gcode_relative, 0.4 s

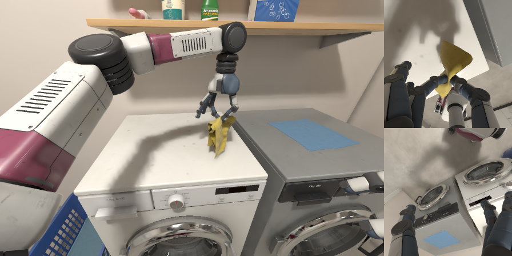R 519 -120 1050, 16 6 -99, -35 94 0, 126, tips 0 -76 145, 23 103 129, 0 74 147, -23 103 129. L 716 272 1002, 0 0 -100, 18 -98 0, 1, tips 0 11 144, 23 -78 145, 0 -7 145, -23 -78 145. Camera 289 57 1211, 68 55 -48, 63 -78 0

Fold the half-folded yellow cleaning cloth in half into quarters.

T2 G91 G1 X2.9 Y-5.8 Z4.1 A-0.1 B0.0 C16.5 S0.0
